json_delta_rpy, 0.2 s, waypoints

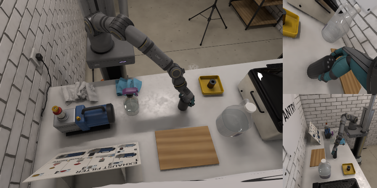R 468 437 85, 0 0 -100, 78 63 0, 56, tips 13 2 105, 18 70 106, 4 72 105. Base. Camera 882 142 923, -51 6 -86, 14 99 -2

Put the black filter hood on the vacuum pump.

{"arm": {"position": {"x": 3.6, "y": -7.8, "z": 29.1}, "rotation": {"roll": -0.1, "pitch": 0.0, "yaw": -1.6}, "grip": 0.46, "thumb": {"thumb_x": 1.0, "thumb_y": 21.8, "thumb_z": -1.5}, "index": {"index_x": -0.5, "index_y": -8.8, "index_z": -1.0}, "middle": {"middle_x": 0.0, "middle_y": -7.7, "middle_z": -1.0}}}
